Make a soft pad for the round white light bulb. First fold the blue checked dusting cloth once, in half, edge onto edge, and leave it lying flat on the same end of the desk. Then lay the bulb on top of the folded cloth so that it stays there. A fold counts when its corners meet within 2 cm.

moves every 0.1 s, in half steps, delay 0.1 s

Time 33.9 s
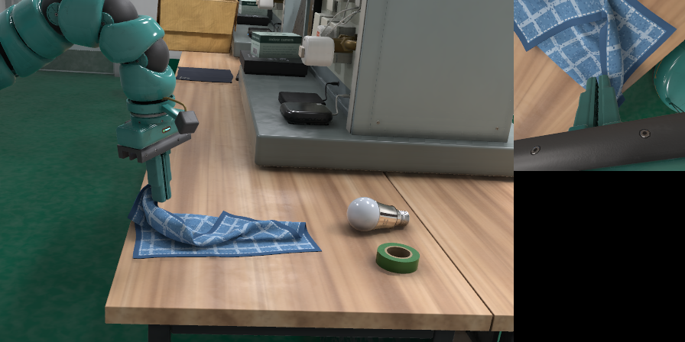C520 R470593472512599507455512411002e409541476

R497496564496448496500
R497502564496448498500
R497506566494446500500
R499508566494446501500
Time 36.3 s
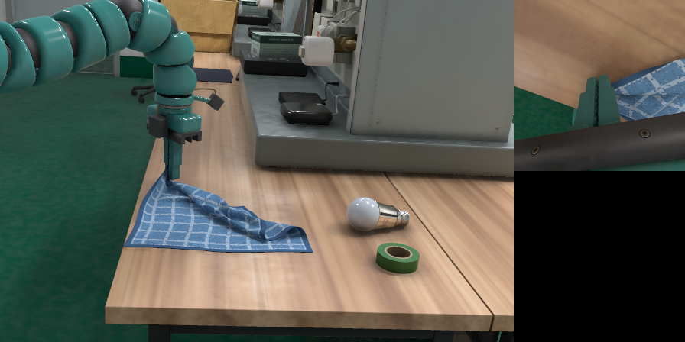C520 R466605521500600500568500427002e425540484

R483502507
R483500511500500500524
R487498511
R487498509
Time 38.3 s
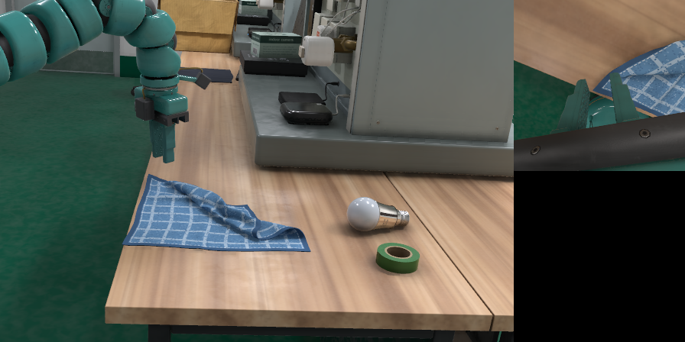C520 R463596523506600507561502421026e415538487

R543490467506558500500
R553492460506564500500
R562494453506566502500
R571496448506564502500
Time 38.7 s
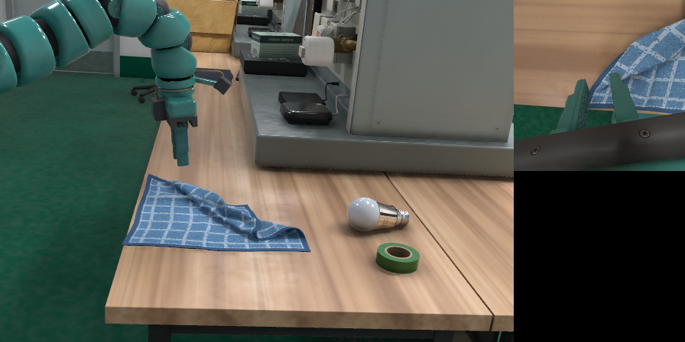C520 R475595515508599508521506402026e422540484

R577498444504564504500
R579502442501562506500
R577504442501556506500e587480445
R573504446500548504500e581474442
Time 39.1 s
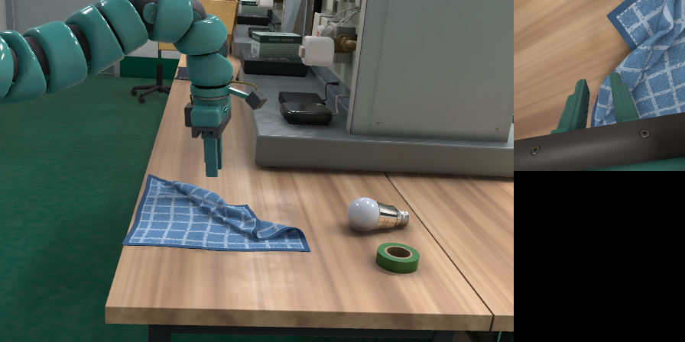C520 R492596504507600506476507403026e439538475

R560502453500538504500e571478446
R539502467500526502500e553484460
R519498484502512500500
hold
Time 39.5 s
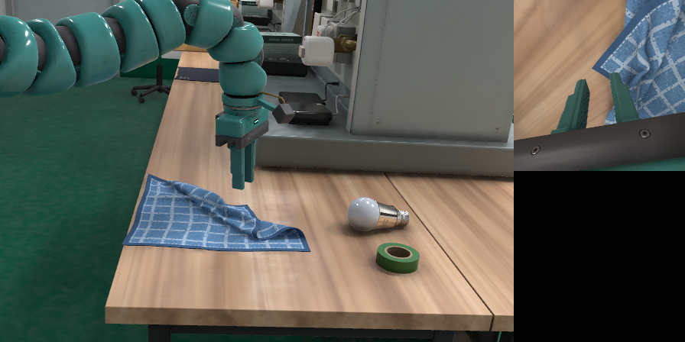C520 R501596497506600503457506410026e450534467

hold
hold
hold
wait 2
R496498504
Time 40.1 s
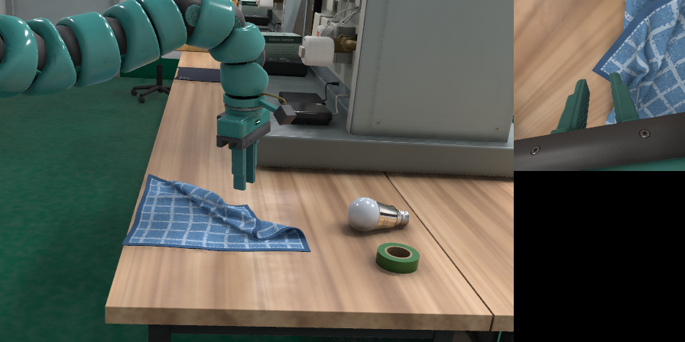C520 R501596497506600504458506410026e449535467

hold
hold
hold
R498510498498502502500
R498524498496502506500
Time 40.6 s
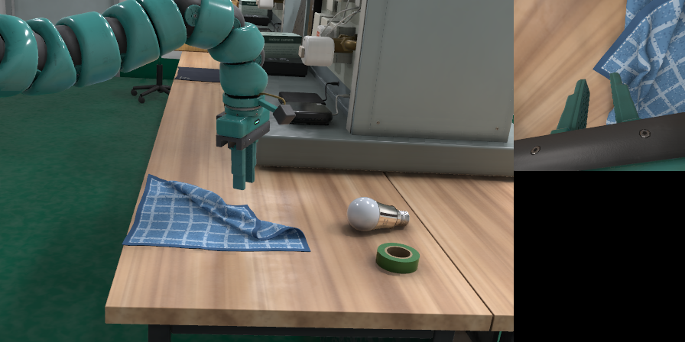C520 R501597497506600504458506410026e450535467

R500530496495502508500
R498530496498502506500
R500524498498502504500
R500518500498502504500
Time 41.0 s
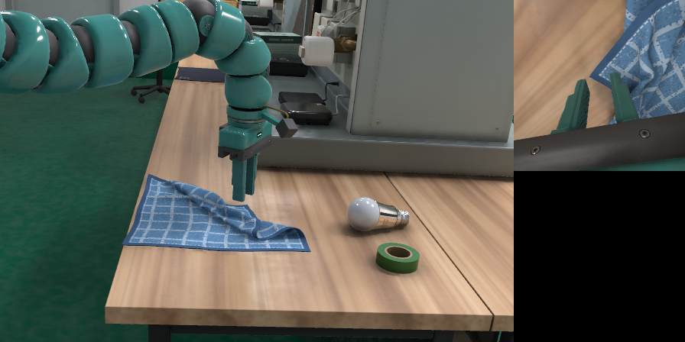C520 R501603497501600501456501410026e455536465

R498510500
hold
hold
hold
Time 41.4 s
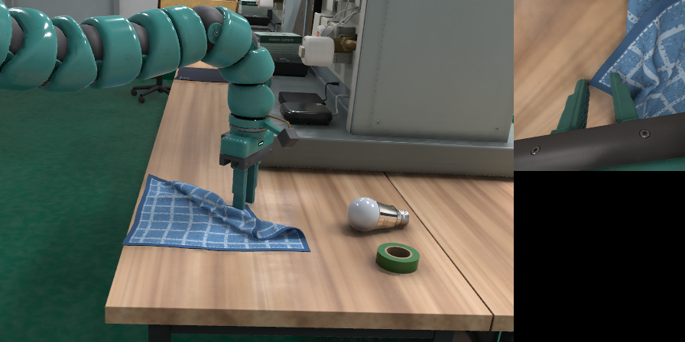C520 R501606497500600500455500411026e457536465

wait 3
R498498498
hold
R498498498
hold
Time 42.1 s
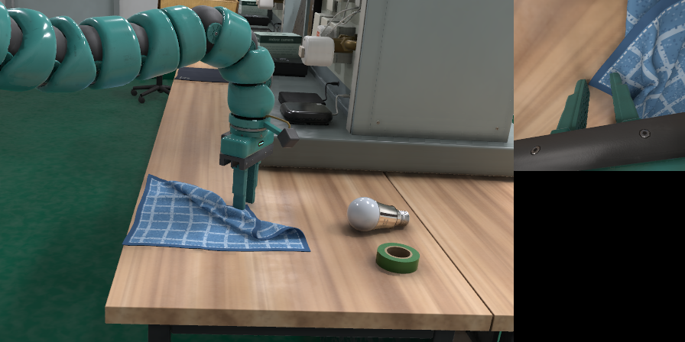C520 R502606497500600500455500411026e457536465

hold
R498500500
R498502500
R498504500500500500496
R496504500
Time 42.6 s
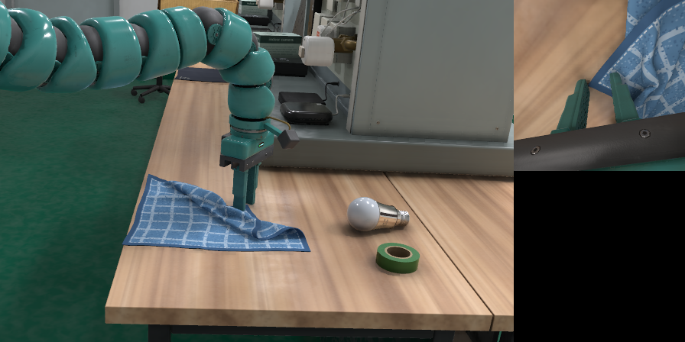C520 R502606497500600500455500411026e457536465

R496502500500500500495
R498504500
hold
R498502500
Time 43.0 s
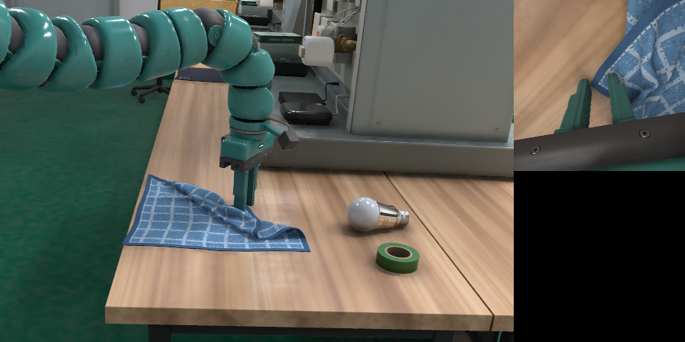C520 R502607497500600500455500411021e457536464

R498502500500500500494
hold
hold
hold
R498502500500500498495
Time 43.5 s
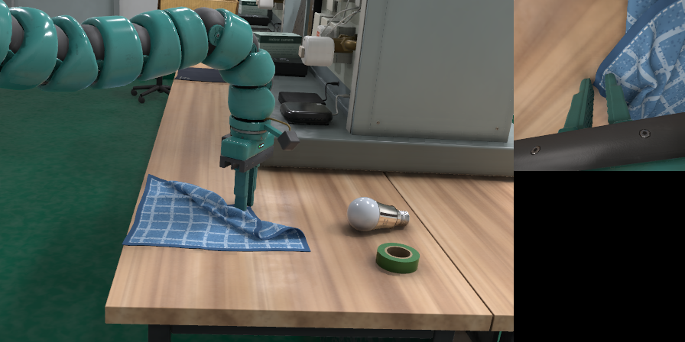C520 R502607497500600500455499411015e457536465

hold
hold
hold
R496502498500500500497
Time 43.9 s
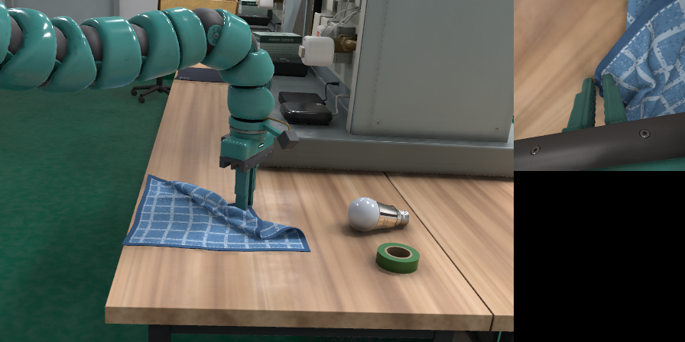C520 R502607497500600500455500411011e457536465

hold
hold
hold
R498504500500500500495
hold
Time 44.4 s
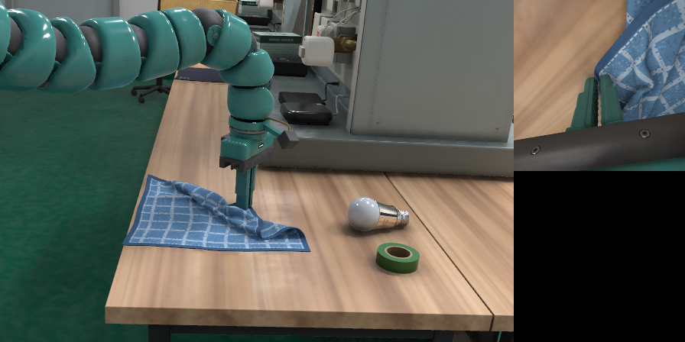C520 R502607496500600500455500411002e457536465

hold
R496502500
hold
hold
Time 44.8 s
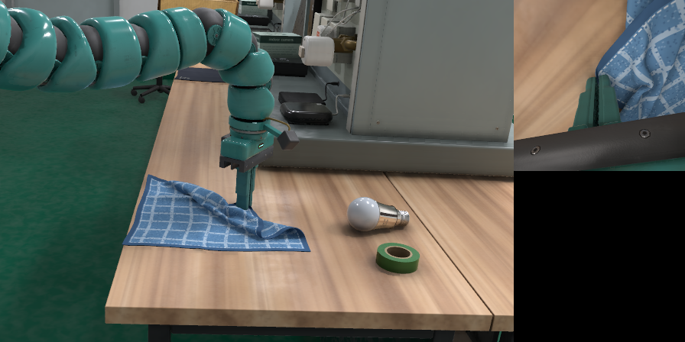C520 R502607496500600500455500411002e457536465

R507490511500504500500
R518478522502508500500
R533470533502510498500
R539474539502512496500
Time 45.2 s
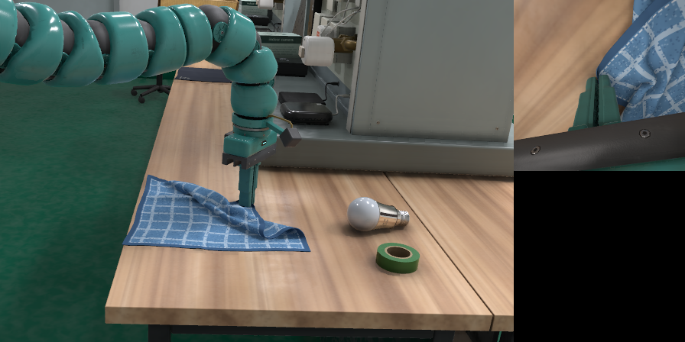C520 R505604500500600500452500412002e463531466

R544478546504512494500
R543486544507512493500
R542490546511514487500
R544494548516516479500
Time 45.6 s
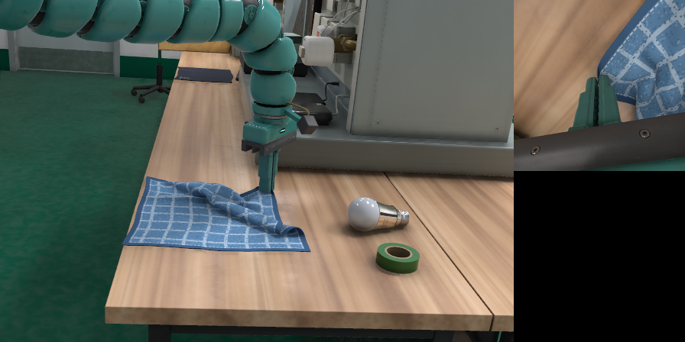C520 R514601509503600503444504417002e471519473

R548496550520514474500
R546500548522512472500
R542502548523510470500
R533506541520508474500
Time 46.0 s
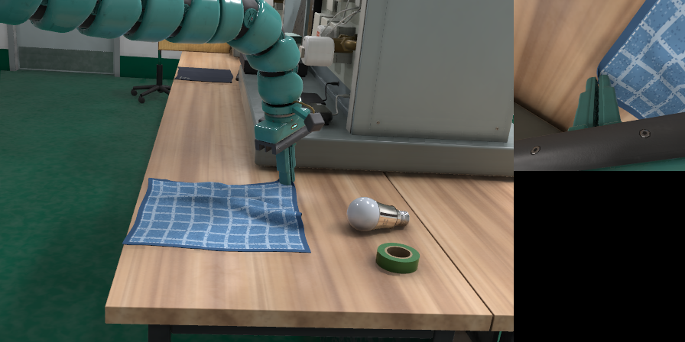C520 R524601519521597516439525425002e467526475

R527508534518504477500
R524506528514502481500
R513504517509500487500
R501500506505500492500
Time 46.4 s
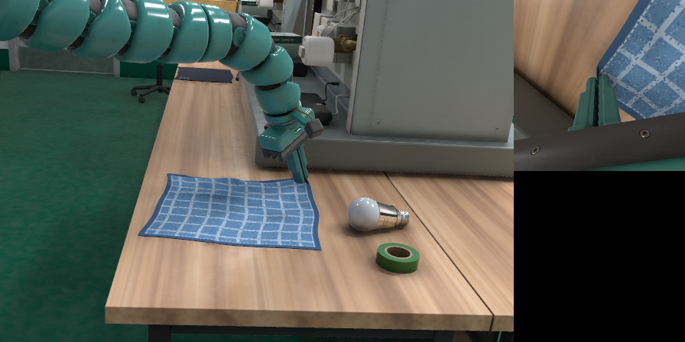C520 R530603526534591525441541431002e465531475

hold
R498498500
hold
R499494494496498502500
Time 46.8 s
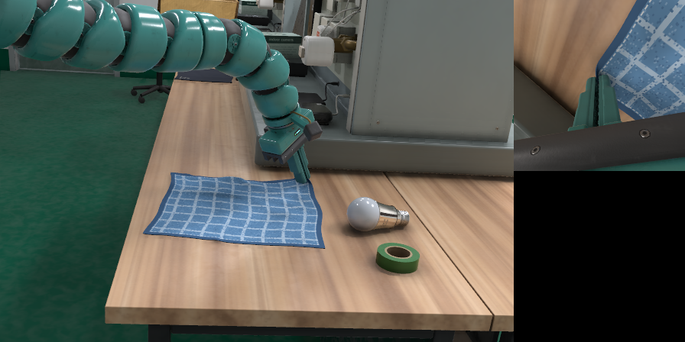C520 R530603526536589526442544431002e464533475

R496482480489490507500e527452494
R495472461481480508500
R494472447475466510500
R495480439473456508500
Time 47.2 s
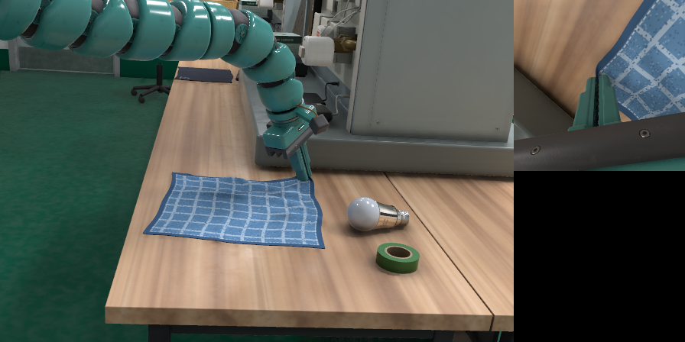C520 R530600521530593521448535422002e469524473

R495482437473450506500
R491486439475448508500
R491488443477448508500
R494488445479446506500
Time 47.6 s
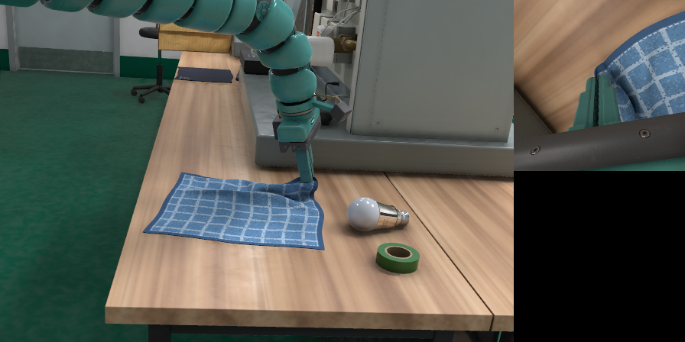C520 R529597509520597513478517404002e475513468

R497488444482446504500
R495492443483446507500
R493496441485446507500
R493500441487446507500
